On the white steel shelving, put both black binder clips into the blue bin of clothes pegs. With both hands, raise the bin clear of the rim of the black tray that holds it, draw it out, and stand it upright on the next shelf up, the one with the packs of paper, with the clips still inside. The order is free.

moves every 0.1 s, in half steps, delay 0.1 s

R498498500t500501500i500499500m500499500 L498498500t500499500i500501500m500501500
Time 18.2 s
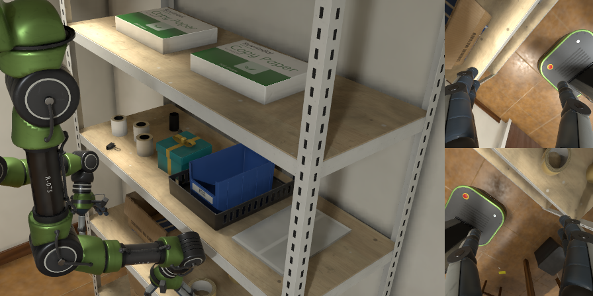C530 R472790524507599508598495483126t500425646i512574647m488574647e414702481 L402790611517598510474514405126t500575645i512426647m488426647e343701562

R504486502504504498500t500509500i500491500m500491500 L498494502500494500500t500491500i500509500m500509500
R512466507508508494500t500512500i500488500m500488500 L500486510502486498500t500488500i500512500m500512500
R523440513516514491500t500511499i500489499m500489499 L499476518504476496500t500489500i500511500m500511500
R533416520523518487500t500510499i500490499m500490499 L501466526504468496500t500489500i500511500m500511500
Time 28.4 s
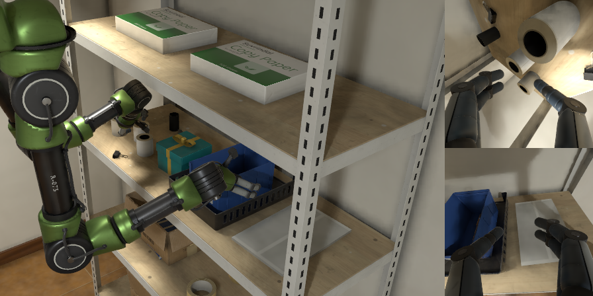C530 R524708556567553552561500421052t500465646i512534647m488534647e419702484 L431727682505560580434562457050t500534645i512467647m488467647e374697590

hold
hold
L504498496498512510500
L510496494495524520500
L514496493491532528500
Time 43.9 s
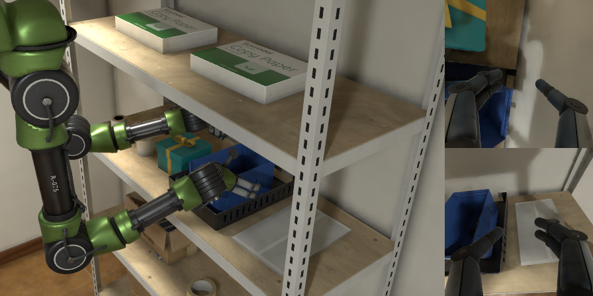C530 R524708556567553552561500421052t500465646i512534647m488534647e419702484 L512705644531571564553431550055t500537646i512465646m488464647e401687581

L424518616482488495500
L424522616480488497500
L424524614478488497500
L424528614478488499500
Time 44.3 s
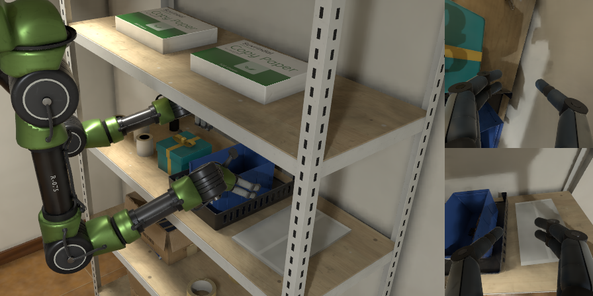C530 R524708556567553552561500421052t500465646i512534647m488534647e419702484 L499708663530576558547436560055t500537646i512465646m488464647e395690588

L424530612478488499500
L424532612476488501500
L422534610476488501500
L423536606476488501500
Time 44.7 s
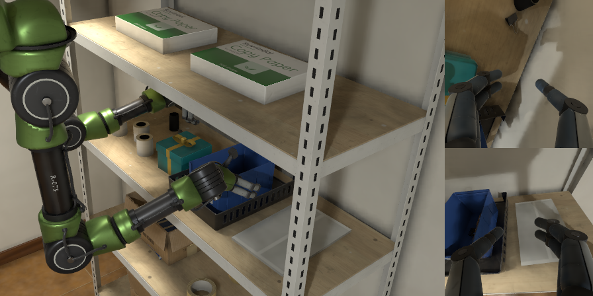C530 R524708556567553552561500421052t500465646i512534647m488534647e419702484 L487714683526583549542444572055t500537646i512465646m488464647e392689597

L423538602478490501500
L427536593478490499500
L434534581482492499500
L447528563484492499500
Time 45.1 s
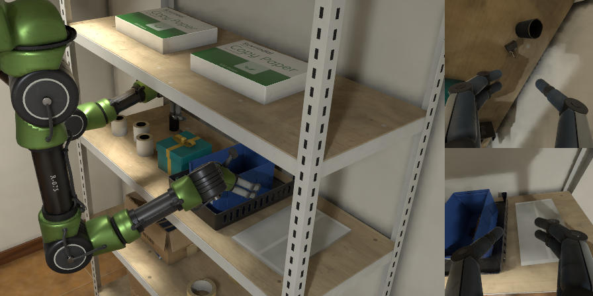C530 R524708556567553552561500421052t500465646i512534647m488534647e419702484 L474721700523589539537455581055t500537646i512465646m488464647e390686606

L457522550488494499500
L470512533492496500500
L483506517
hold
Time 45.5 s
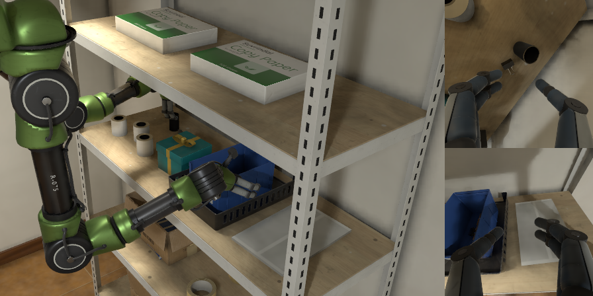C530 R523708556567553552561500421052t500465646i512534647m488534647e419702484 L466725710523592532534462586055t500537646i512465646m488464647e389683613

L496498500
hold
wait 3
L500498496
hold
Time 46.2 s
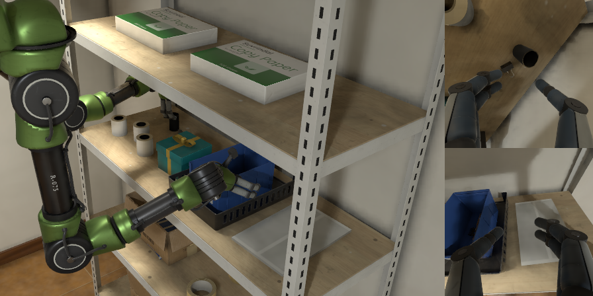C530 R523708556567553552561500421052t500465646i512534647m488534647e419702484 L465726711522592532534462586055t500537646i512465646m488464647e389683613

hold
hold
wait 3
R498498498e506508502 L498496498e504506502
Re508516502 Le504512502
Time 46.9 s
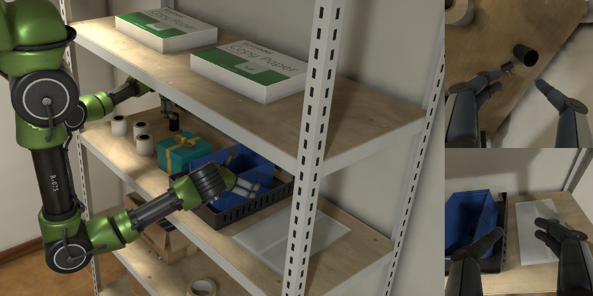C530 R523708556567553552561500421052t500465646i512534647m488534647e419702484 L465726710522592532534462586055t500537646i512465646m488464647e389683613

Re510522504 Le504520504
Re512526505 Le504522504
Re514530505 Le504526504
Re516534507 Le506530504
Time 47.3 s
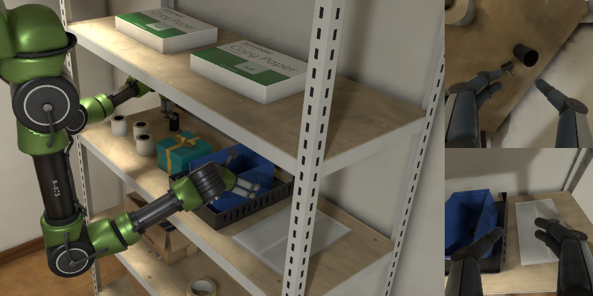C530 R523708556567553552561500421052t500465646i512534647m488534647e420705484 L465726710522592532534462586055t500537646i512465646m488464647e389686613

Re518538507 Le506534506
R498496498e520542507 Le506536506
Re524546509 Le508540508
Re526550509 Le508542508
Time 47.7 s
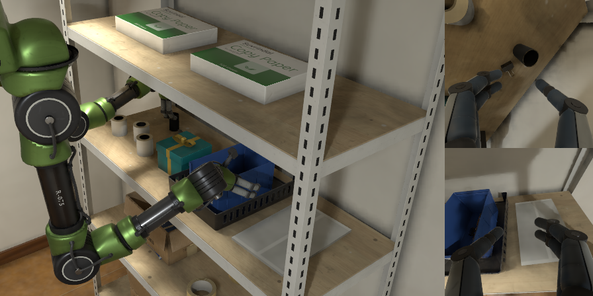C530 R523708556567553552561500421052t500465646i512534647m488534647e422711485 L465726710522592532534462586055t500537646i512465646m488464647e389692614

Re529552511 Le510544508
Re531552512 Le509544510
Re531552512 Le509542510
Re533550512 Le511540511
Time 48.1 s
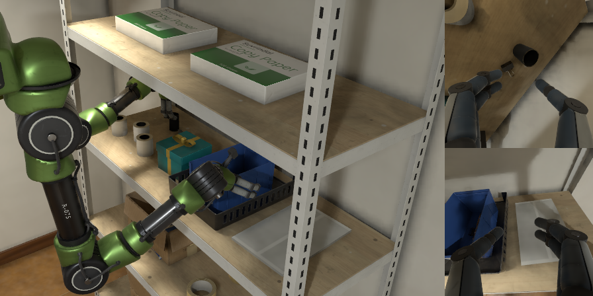C530 R523708556567553552561500421052t500465646i512534647m488534647e427722487 L465726710522592532534462586055t500537646i512465646m488464647e391702615

Re533548514 Le511540513
Re535548514 Le511538513
Re537546514 Le511538513
Re537546514 Le511538513
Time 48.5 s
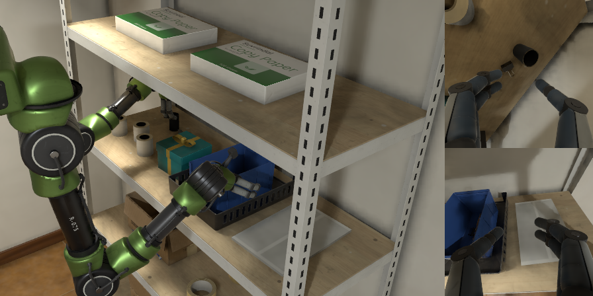C530 R523708556567553552561500421052t500465646i512534647m488534647e431729488 L465726710522592532534462586055t500537646i512465646m488464647e392707616

Re539544516 Le513536513
Re539544516 Le513536515
Re541542516 Le513534515
Re541542516 Le513534515
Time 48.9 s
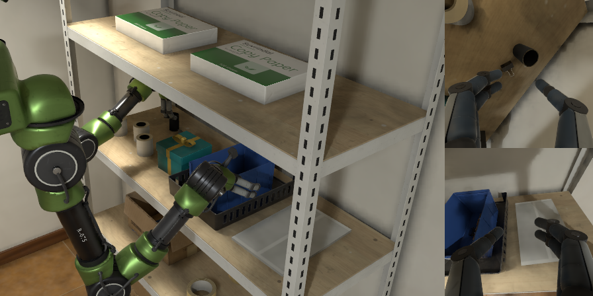C530 R523708556567553552561500421052t500465646i512534647m488534647e437736490 L465726710522592532534462586055t500537646i512465646m488464647e393714618

Re539538516 Le513530515
Re535532514 Le511526513
R500500498e529526511 L498500498e509520510
Re524520509 Le510516508
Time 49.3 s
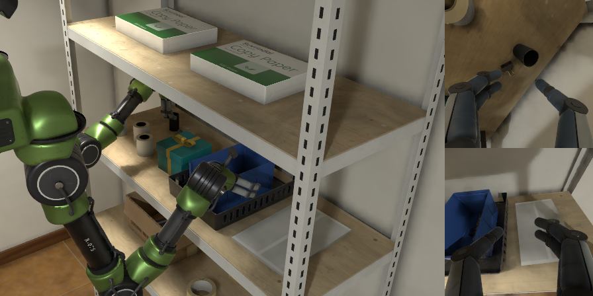C530 R523708556567553552561500421052t500465646i512534647m488534647e445744493 L465726710522592532534462586055t500537646i512465646m488464647e395721620

R498500498e520516509 Le508512508
Re516512507
hold
hold
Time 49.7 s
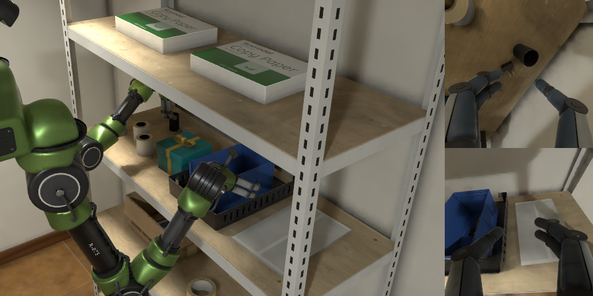C530 R523708556567553552561500421052t500465646i512534647m488534647e447746494 L465726710522592532534462586055t500537646i512465646m488464647e396723621

hold
hold
L508504498496498506500t500498500i500501500m500502500
L518508497489496511500t500495499i500504500m500504499
L530510495483494519500t500498499i500501500m500502499
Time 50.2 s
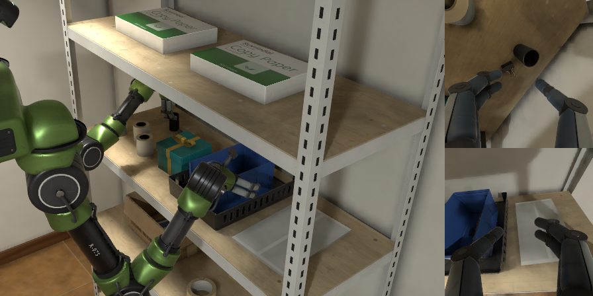C530 R523708556567553552561500421052t500465646i512534647m488534647e447747494 L466726710521593531534464587054t500536646i512465646m488465647e397723621

L536514496479494525500t500495499i500504499m500504499
L540516494477492529500t500501500i500501500m500500501
L536518496476490531500t500501501i500500501
L522516497477490529500i500499501
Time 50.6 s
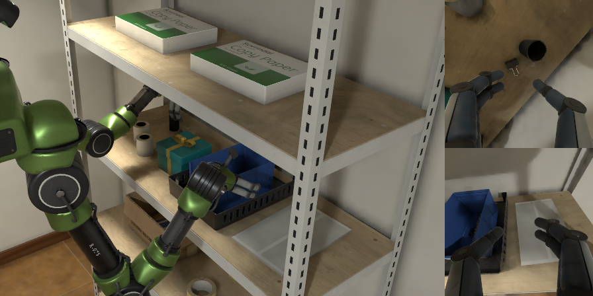C530 R524708556567553552561500421052t500465646i512534647m488534647e447747494 L472729710506598519534480592048t500533645i512468646m488468647e405712626

L506514500477490525500
L488512505477490521500
L476512509479490515500
L467510510483492511500
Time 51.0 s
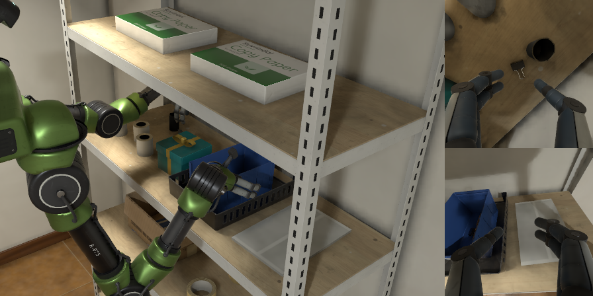C530 R524708556567553552561500421052t500465646i512534647m488534647e447747494 L473732710490599505530498595050t500534646i512467647m488467647e412697630

L468508508488494507500
L478504505
hold
L494500500
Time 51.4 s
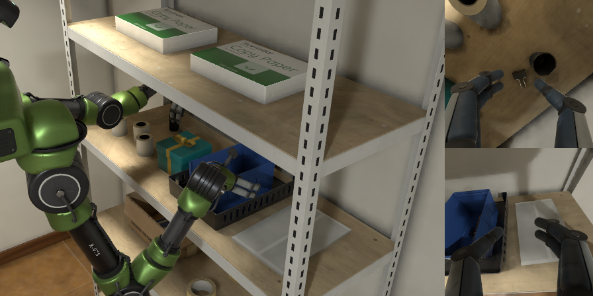C530 R523708556567553552561500421052t500465646i512534647m488534647e447747494 L469734712486599498527506596050t500534646i512467647m488467647e412691634

hold
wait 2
L498524498500498500500
L498550496
L498568496500498500500
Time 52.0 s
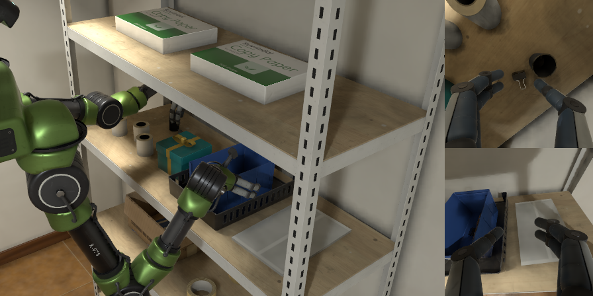C530 R523708556567553552561500421052t500465646i512534647m488534647e447747494 L468737712486599497526506596050t500534646i512467647m488467647e412692634

L496570496500498500500
L496556496
L496542496
L496524498
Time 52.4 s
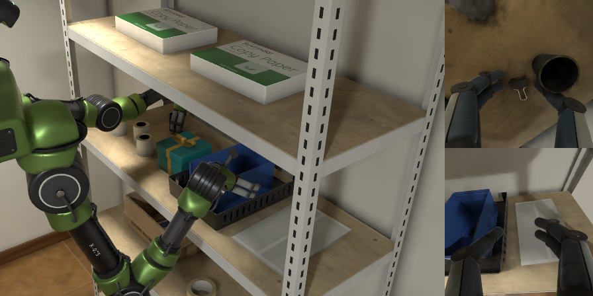C530 R523708556567553552561500421052t500465646i512534647m488534647e447747494 L468747712486599497525507596050t500534646i512467647m488467647e411693634

hold
hold
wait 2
L496500496t500492500i500509500m500509500
Lt500488500i500512500m500513500
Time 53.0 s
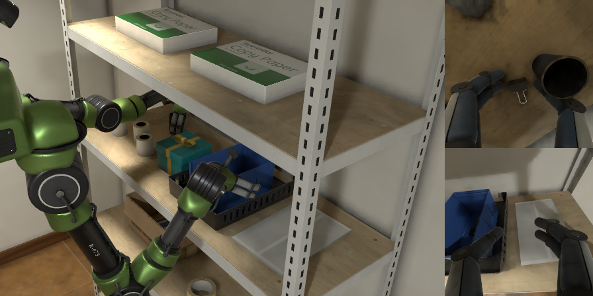C530 R523708556567553552561500421052t500465646i512534647m488534647e447747494 L468749712486599498525506597050t500533645i512467647m488467647e411694633

Lt500488500i500513500m500513500
Lt500488500i500513500m500513500
Lt500498499i500502499m500503499
Lt500496498i500501498m500505497
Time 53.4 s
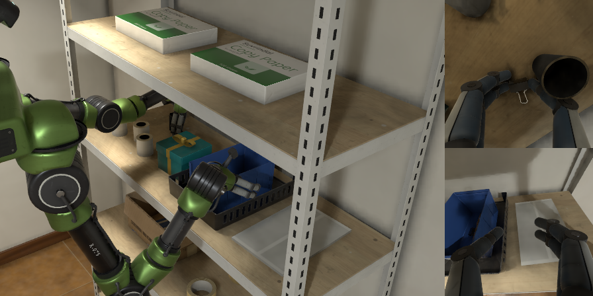C530 R523708556567553552561500421052t500465646i512534647m488534647e447747494 L468749712486599498525506597026t500523646i512481647m488478648e411694633

L496500498t500493497i500501498m500507496
Li500503499
L496498498t500492498m500509498
Lt500494499m500508498
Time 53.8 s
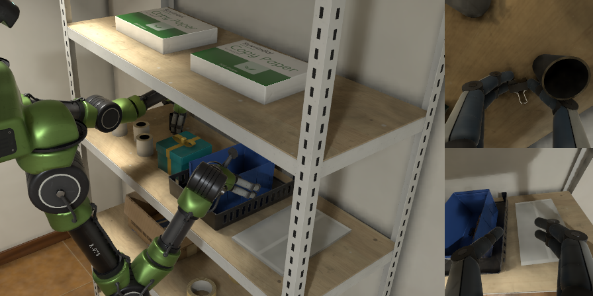C530 R523708556567553552561500421052t500465646i512534647m488534647e447747494 L468749712486599497525506597024t500521645i512484645m488478647e411694633

Lt500498500i500498501m500507499
Lt500499500i500497501m500507498
hold
hold
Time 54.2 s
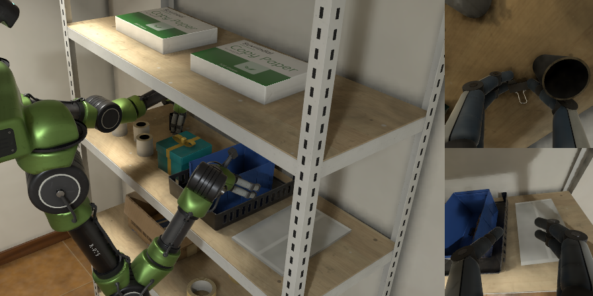C530 R523708556567553552561500421052t500465646i512534647m488534647e447747494 L468749711486599497525506597025t500522645i512483646m488478647e411694633

L502474494
L513450487502500500500
L536430470512504497500
L559426449524506491500t500497499m500505499
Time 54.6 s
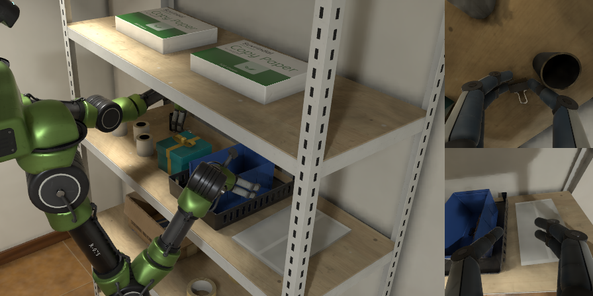C530 R523708556567553552561500421052t500465646i512534647m488534647e447747494 L470744711486599498526506597025t500522645i512482646m488478647e412694633

L578432430535508488500
L588436420539508486500t500496499i500501500m500506499
L590440412541510484500t500495498
L591442408541510484500t500494498i500502499m500507498
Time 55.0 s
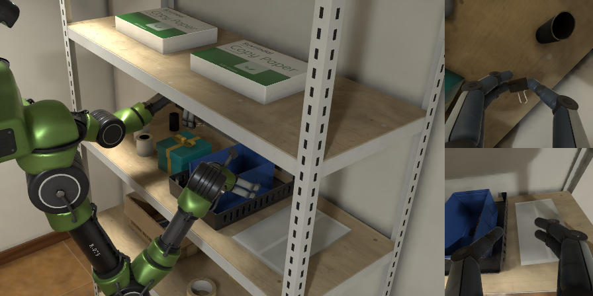C530 R523708556567553552561500421052t500465646i512534647m488534647e447747494 L483733700493598518530485594025t500522645i512482646m488478647e415702624

L585444402539512482500t500494498i500502499m500508497
L579444400539512482500t500494498i500502499m500510497
L573444395537512482500t500495499m500509498
L569444393537512482500t500494499
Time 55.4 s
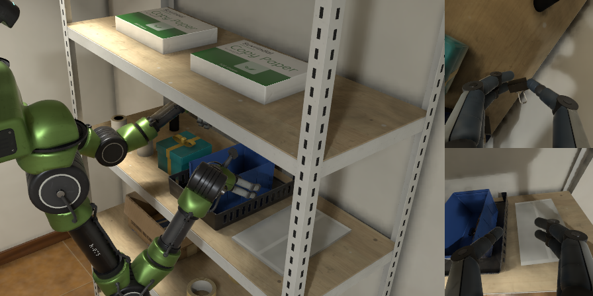C530 R524708556567553552561500421052t500465646i512534647m488534647e447747494 L498723685505591540533461586023t500521645i512484645m488478647e419710610

L566444389535514482500t500495499
L562446389533514482500t500494498m500510497
L560448387529514481500i500501500
L558448385527514483500t500493498i500502500m500511497
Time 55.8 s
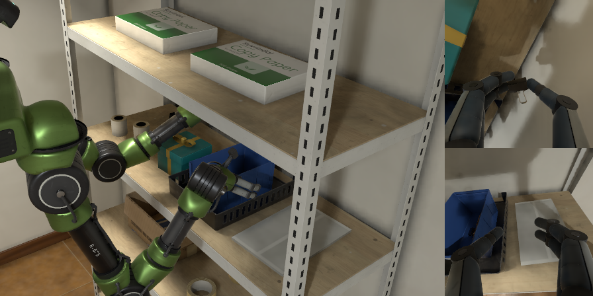C530 R524708556567553552561500421052t500465646i512534647m488534647e447747494 L510714666518580557534441573023t500521645i512485645m488477647e420716597

L554454383523516483500t500496499i500500501m500509497
L552460380519516485500t500499500i500497501m500508498
L546472376513518489500
L540488374506518492500t500497499m500507498
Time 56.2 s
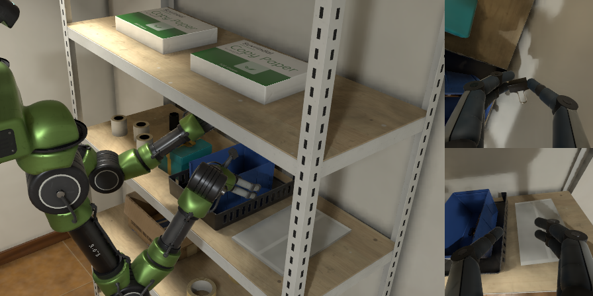C530 R524708556567553552561500421052t500465646i512534647m488534647e447747494 L520706647531570565534429561024t500522645i512484646m488478647e421719586

L526516375496518498500
L510544382486518503500
L487570397480518509500
L470588412475518511500
